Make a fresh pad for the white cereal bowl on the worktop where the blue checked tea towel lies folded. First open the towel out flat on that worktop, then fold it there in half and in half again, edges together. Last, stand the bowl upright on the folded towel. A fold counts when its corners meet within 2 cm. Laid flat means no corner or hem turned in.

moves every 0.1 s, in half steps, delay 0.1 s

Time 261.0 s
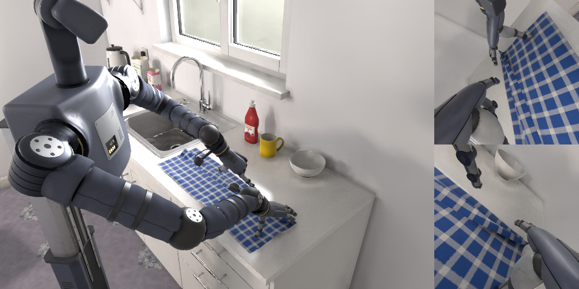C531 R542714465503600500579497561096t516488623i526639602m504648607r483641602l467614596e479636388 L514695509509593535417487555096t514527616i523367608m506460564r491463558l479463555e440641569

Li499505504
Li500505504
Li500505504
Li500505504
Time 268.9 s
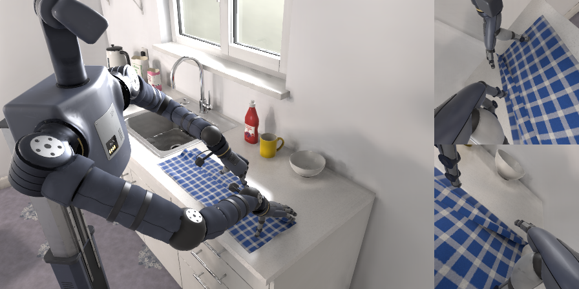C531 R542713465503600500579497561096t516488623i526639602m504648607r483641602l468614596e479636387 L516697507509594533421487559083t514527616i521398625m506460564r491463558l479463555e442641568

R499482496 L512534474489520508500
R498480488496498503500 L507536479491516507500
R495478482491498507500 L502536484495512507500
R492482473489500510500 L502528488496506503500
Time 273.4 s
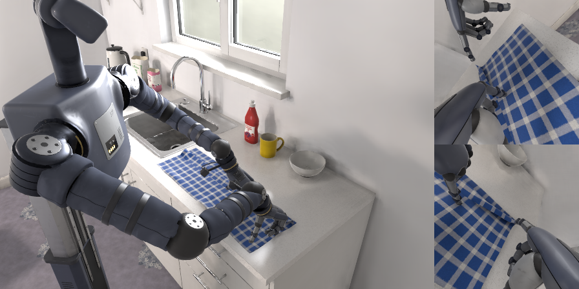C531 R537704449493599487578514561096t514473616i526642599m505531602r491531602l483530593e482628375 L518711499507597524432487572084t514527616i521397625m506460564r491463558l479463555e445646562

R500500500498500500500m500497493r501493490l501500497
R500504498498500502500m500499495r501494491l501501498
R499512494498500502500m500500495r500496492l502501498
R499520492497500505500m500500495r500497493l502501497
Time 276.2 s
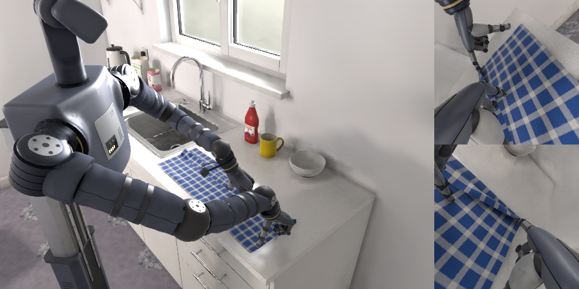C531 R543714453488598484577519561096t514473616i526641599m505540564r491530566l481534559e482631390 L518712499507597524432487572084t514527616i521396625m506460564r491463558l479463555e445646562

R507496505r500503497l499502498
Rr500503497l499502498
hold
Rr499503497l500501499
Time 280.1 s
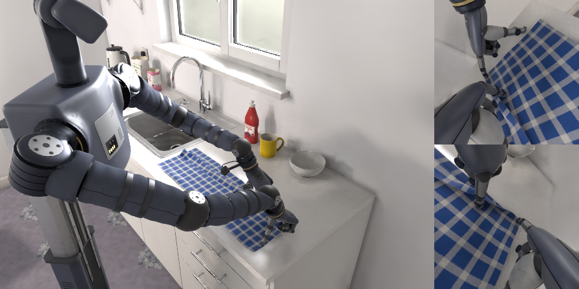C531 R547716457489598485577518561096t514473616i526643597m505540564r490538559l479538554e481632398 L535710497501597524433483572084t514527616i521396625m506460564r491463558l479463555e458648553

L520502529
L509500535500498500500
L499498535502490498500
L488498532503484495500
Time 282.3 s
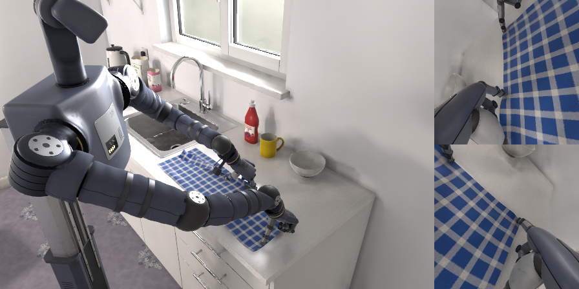C531 R547716457489598485577518561096t514473616i526643597m505540564r490538559l479538554e481632398 L522710519496594533407485533084t514527616i521396625m506460564r491463558l479463555e441647563

L485502510502488500500
L479500519502482498500
L473500526502476498500
L466502531504472499500
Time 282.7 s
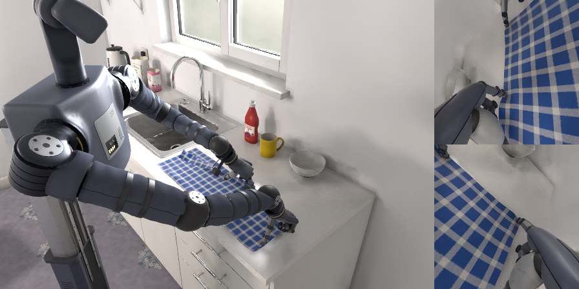C531 R548716457489598485577518561096t514473616i526643597m505540564r490538559l479538554e481632398 L519710521494594533404486525084t514527616i521396625m506460564r491463558l479463555e439647564

L464502530504470499500
L462502530504470497500e477496509
L462502532506472497500
L461502534504472499500
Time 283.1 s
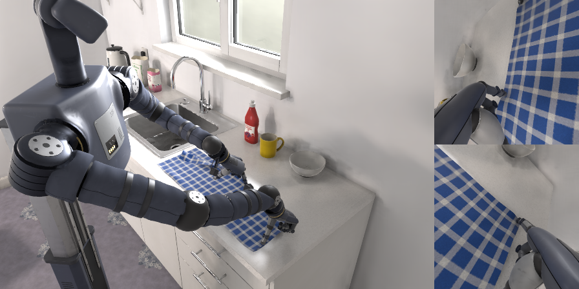C531 R547716457489598485577518561096t514473616i526643597m505540564r490538559l479538554e481632398 L511710528488594533401487502084t514527616i521396625m506460564r491463558l479463555e433646565

L461500536504472499500
L465500537504474499500
L467502539504476501500
L469502539504476501500
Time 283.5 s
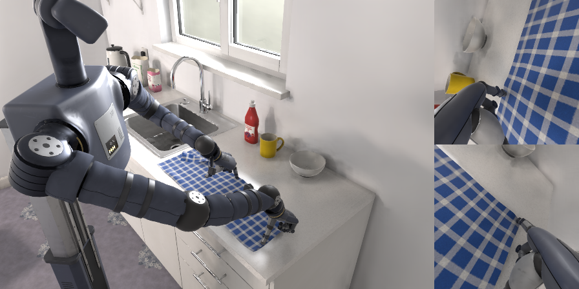C531 R547716457489598485577518561096t514473616i526643597m505540564r490538559l479538554e481632398 L502710536483593533403488481084t514527616i521396625m506460564r491463558l479463555e427645568

L471500539504476499500
L468500541502478500500
L465500539502482500500
L465500539502482500500
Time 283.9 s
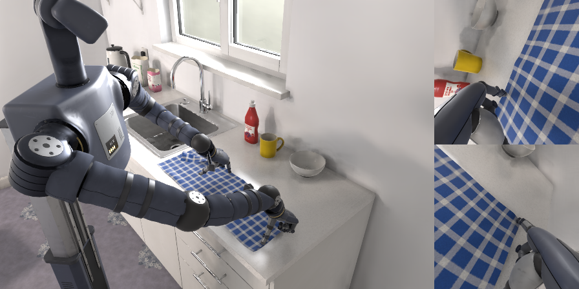C531 R548716457489598485577518561096t514473616i526643597m505540564r490538559l479538554e481632398 L495711545477592531407489464084t514527616i521396625m506460564r491463558l479463555e422642570

L468500541502484500500
L470502541500484500500
L469504539500486500500e484468518
L472502532502488500500
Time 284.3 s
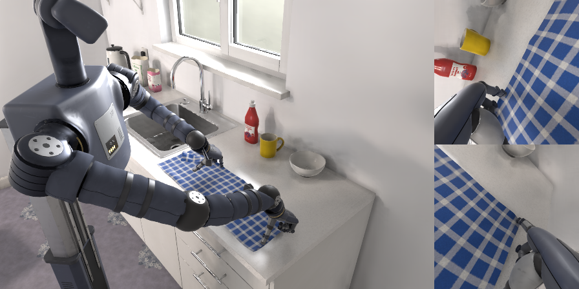C531 R547716457489598485577518561096t514473616i526643597m505540564r490538559l479538554e481632398 L487711554474592528413490452084t514527616i521396625m506460564r491463558l479463555e417636574

L478500528502490500500
L485500520500494500500
L492500513500496500500
L497500505
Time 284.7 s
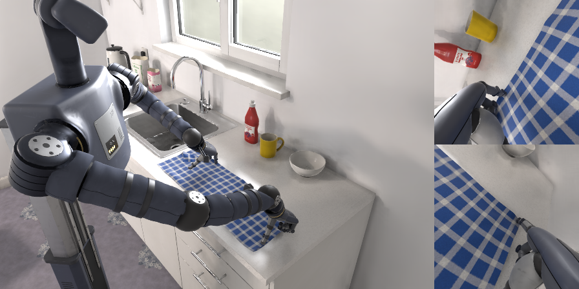C531 R547716457489598485577518561096t514473616i526643597m505540564r490538559l479538554e481632398 L482711560472592527416490446084t514527616i521396625m506460564r491463558l479463555e414631577

hold
L500500500
L500500500
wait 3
L497500505
L492502511500498500500
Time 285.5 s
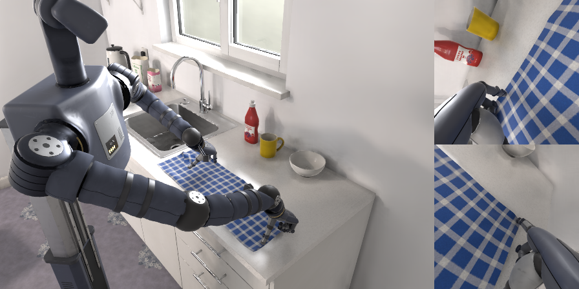C531 R547716457489598485577518561096t514473616i526643597m505540564r490538559l479538554e481632398 L481711561472592526417490445084t514527616i521396625m506460564r491463558l479463555e414630577

L485500520500496500500
L480498529500494500500
L475498534500494502500
L471498539500494502500
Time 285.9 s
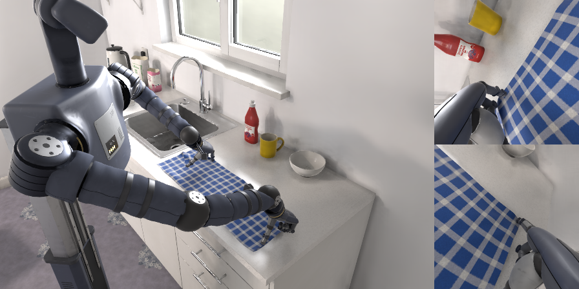C531 R547716457489598485577518561096t514473616i526643597m505540564r490538559l479538554e481632398 L478711565471592525419490443084t514527616i521396625m506460564r491463558l479463555e412626579

L471498539498494500500
L471498539498494500500e490458514
L471498537500494502500e489464510
L473500536500494502500
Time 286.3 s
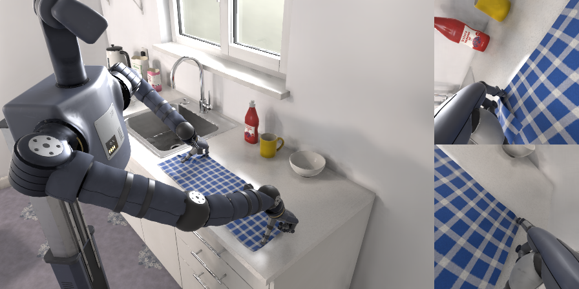C531 R547716457489598485577518561096t514473616i526643597m505540564r490538559l479538554e481632398 L471711573469592523421489439084t514527616i521396625m506460564r491463558l479463555e409617582

L475502538500496500500e465494495
L475504538502496500500e452508487
L471502537502496500500e445512482
L469500537e445512480
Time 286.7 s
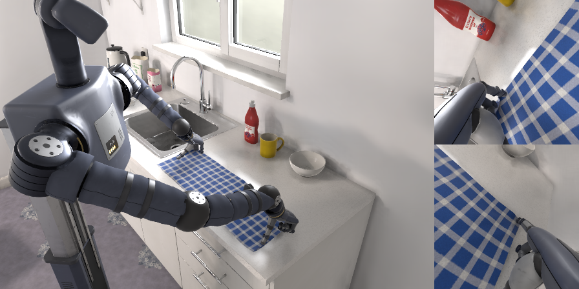C531 R548716457489598485577518561096t514473616i526643597m505540564r490538559l479538554e481632398 L465711581468592522424489436084t514527616i521396625m506460564r491463558l479463555e402615581

L471498539500498500500e446512480
L475496538e452512479
L477496538e456510478
L477492538e456508476
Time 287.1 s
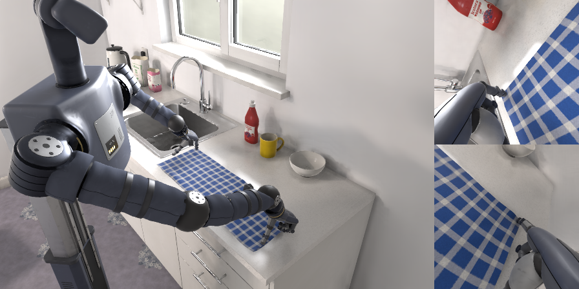C531 R547716457489598485577518561096t514473616i526643597m505540564r490538559l479538554e481632398 L459711590468592521425489435084t514527616i521396625m506460564r491463558l479463555e390617576

L482476527495502495500e447506469
L490462514492504489500e437512459
L494454501490506487500e436520451
L495454495490506485500e442520450
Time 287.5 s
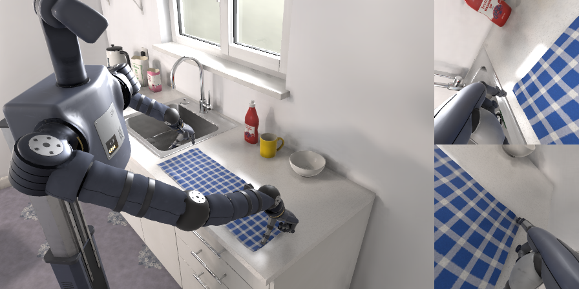C531 R548716457489598485577518561096t514473616i526643597m505540564r490538559l479538554e481632398 L455706596472594519423490437084t514527616i521396625m506460564r491463558l479463555e379619569

L497460494492506487500e458514460
L499470494495504493500e474508472
L499480496497502494500e485506482
L501488496497502496500e490504489
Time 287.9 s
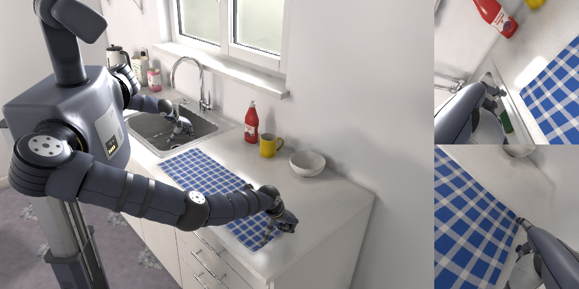C531 R547716456489598485577518561096t514473616i526644597m505540564r490538559l479538554e481632399 L455697594481597514420493440084t514527616i521396625m506460564r491463558l479463555e369622560

L499494496
hold
hold
hold
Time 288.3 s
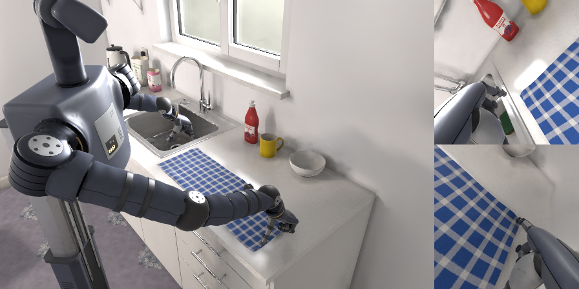C531 R547716457489598485577518561096t514473616i526644597m505540564r490538559l479538554e481632398 L455695593482598513419493441084t514527616i521396625m506460564r491463558l479463555e368622559

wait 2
Rt500506503i500495506m500499503r500499502l501499502 L504500497t501494503i500501500m500501503r500501503l500501502
R497496496t501523508i495455528m500503538r500502536l501499529 L512496488500502498500t501477508i500509501m500497538r499498537l501500529e501518492
R497488496t501525507i495443528m499531561r498534562l496525552 L521492477498504498500t501475507i500511500m498469561r497465563l496475552e503536481
R497482494t501520505i496449523r497537555l493539549 L535490461497508496500t501480505i500507499l493461549e508552475
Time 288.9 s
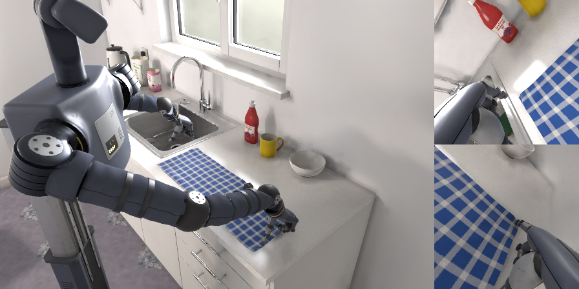C531 R548714457490598486577517561084t514485621i524632609m506536584r491534578l480533570e482632398 L456695592483598513419494442066t514515621i521404627m506464584r491467579l480467570e368624558

R492484489t500513502i499464510 L547490445497510496500t501487502i500503498e515566467
R495474491i500479503 L557490431497512496500i500507499l496481505e527580462
R495456497498502502500t500506500i500485501 L562490426497516496500t500496499i500511500r500498500e536572468
R493446497500502500500t500502498i500488500 L562490428497518496500t499498498i500511500
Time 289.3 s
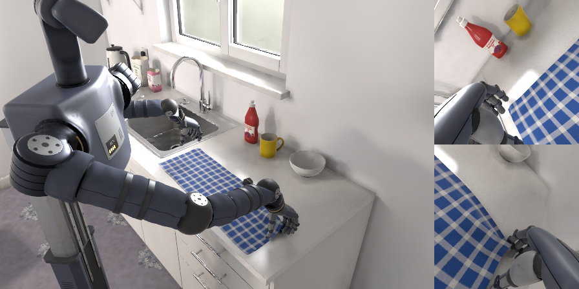C531 R547708456489598485578518561059t515503627i521584626m504571625r488571621l473573609e483629393 L467693579487598512414495449061t516496626i521412626m504429625r488428622l473427609e371638551

R493444497502502498500t500501498i500490500 L563490432497516496500t499493499i500512500
R493446497502502498500t500508499 L565492430495516497500t500489500i500511500
R495448497t500514500 L566492426495516497500t500487500i500505500
R495450497502502500500t500514500 L564494424495516497500t500487500i500504500
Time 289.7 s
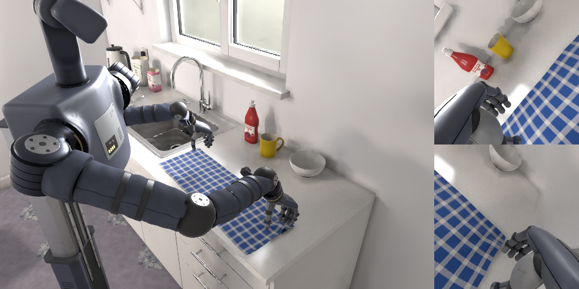C531 R545696455491599486579516559048t515509624i521572626m504571625r488571621l473573609e485623385 L482691563491599511408496461046t515489625i521427626m504429625r488429621l472426609e382647552

R493454495502502498500t500503500i500497499m500499500r500496500l500496500 L560498425497516496500t500496499i500503499m501501500
R493458495502502498500t500505500i500497499r500501500l500501500 L558502425497518496500t500497500i500502500m500500501
R493464497502502498500t500501500i500500499m499500500r500501500l500501500 L558502425495518497500t500498500i500502500m501500500
R493468497504502497500t500507499i500499500m499500500 L558500427495518497500t501492500i500503500m500501500
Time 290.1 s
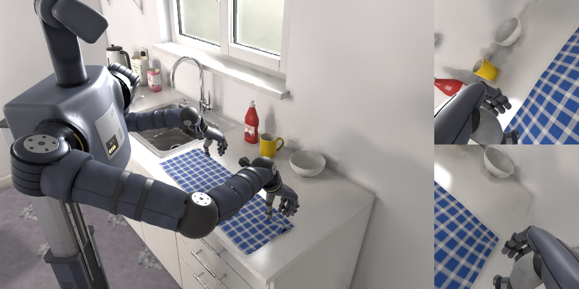C531 R544686454492599487580514558036t515518624i521569625m504570625r488570621l472572609e487618380 L496691547495599510404498473036t515481624i521429625m504429625r488428621l472426609e395653553

R491470495504502497500t500503500i500502501m500501500 L558498427497518496500t500498500i500501500m500500499
R489472494504504497500t500504500i500500501m501500500e497496476 L558498427498518498500i500498500m500499500
R484474490t500500501i500502500m500501500 L558498425498518498500
R482476490504502499500 L555500423498518498500t500501500i500498500
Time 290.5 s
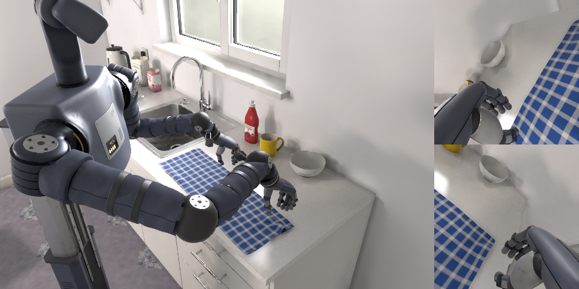C531 R542680453494599490582510557033t515523624i521570626m504571625r488572621l472574609e487616375 L509690531498600509401499487033t515477624i521430625m504429625r488428621l472426609e410659552

R483476492504502497500 L552504426496518499500
R485484494502502498500 L545504437498516498500
R487490494502502498500 L535502448498512498500
R490492497502502500500 L523502466498508498500
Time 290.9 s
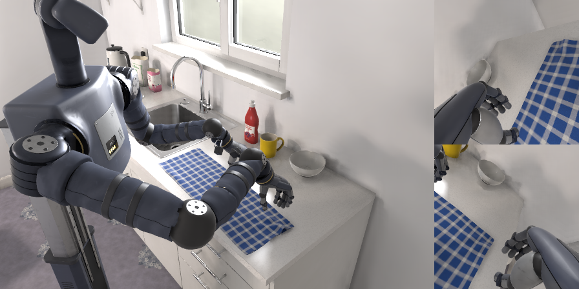C531 R539676452496600492583508556034t515522625i521571625m504571625r488572621l472574609e486615370 L520691515499600508400500499034t515478624i521429625m504429625r488428621l472426609e425663547

R494494499 L515502480498506498500
L506500489
hold
R500500500
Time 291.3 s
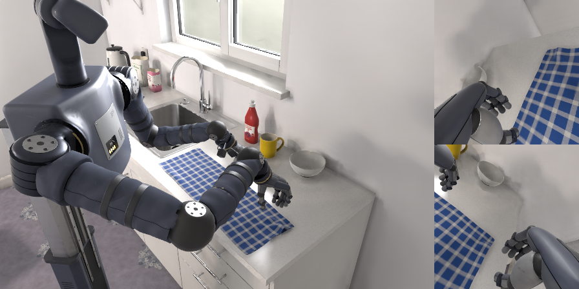C531 R538675451496600493583507555034t515522625i521571625m504571625r488572621l472574609e485614368 L523691511500600507400500503034t515478624i521429625m504429625r488428621l472426609e429664544

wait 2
R498500500502500500500
R495502505505502503500
R487502510509504509500
R482502517514506512500e498504498
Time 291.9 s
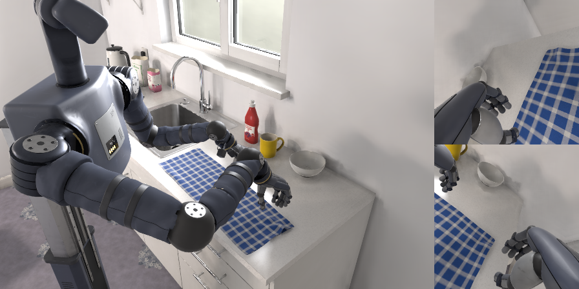C531 R537675452495600495583507555034t515522625i521571625m504571625r488572621l472574609e485615368 L523691511501600507400500503034t515478624i521429625m504429625r488428621l472426609e429664544

R477504522518510516500e498502498
R470502529523512521500e497504496 L500502500
R466498533528514526500e497508496
R463494538533516532500e495510495 L500500500
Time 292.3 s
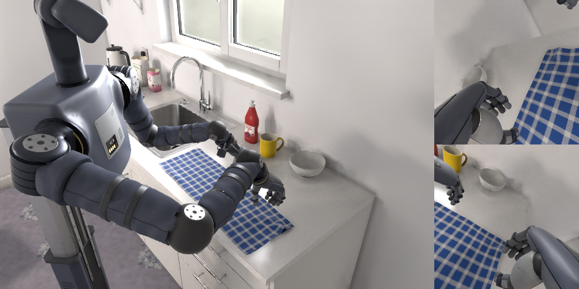C531 R531675457483598509586511550034t515522625i521571625m504571625r488572621l472574609e485616368 L523692511501600507400500503034t515478624i521429625m504429625r488428621l472426609e429664544

R461488540535520535500e495510495
R462482542538522539500e495510495
R462476544541526545500e493512493
R464468546544530550500e493514493
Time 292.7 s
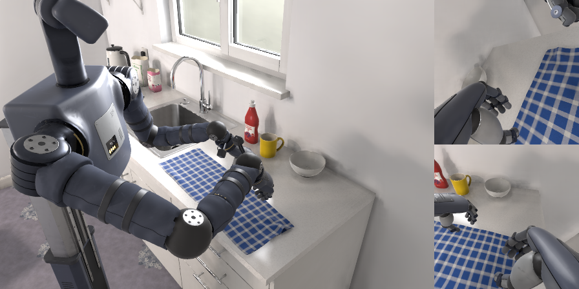C531 R522672467461584538588522542034t515522625i521571625m504571625r488572621l472574609e484618366 L523692511500600507400500503034t515478624i521429625m504429625r488428621l472426609e429664544

R470458545546532554500e491516493
R478450542547536560500e491516491
R489444536548538566500e491516491
R500442528549540570500e491518491
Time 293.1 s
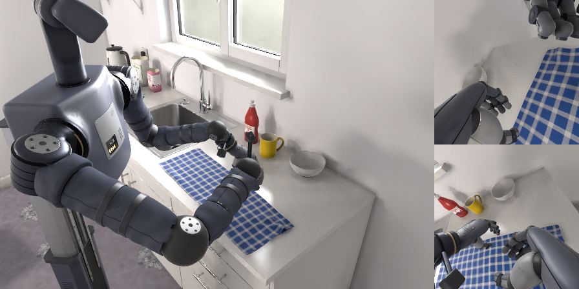C531 R515662479448545572583546531034t515522625i521571625m504571625r488572621l472574609e482621365 L523692512501600507400500503034t515478624i521429625m504429625r488428621l472426609e429664544

R513440520547542574500e488518490
R526442510548544578500e486518490
R536448501546546582500e487518492
R544460494545546588500e487520492
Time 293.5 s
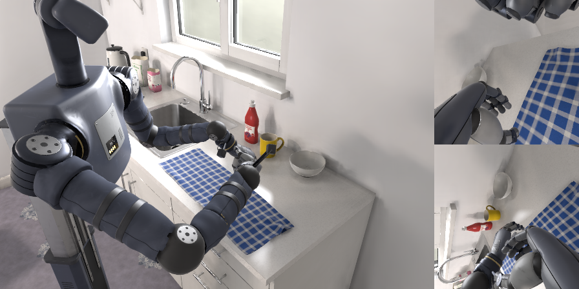C531 R518646484466488593557576530034t515522625i521571625m504571625r488572621l472574609e480624363 L523691512501600507400500503034t515478624i521429625m504429625r488428621l472426609e429664544

R548474485546544592500e489518494
R551492478544544595500e489518494
R555510472542544597500e489518494
R550526466541542599500
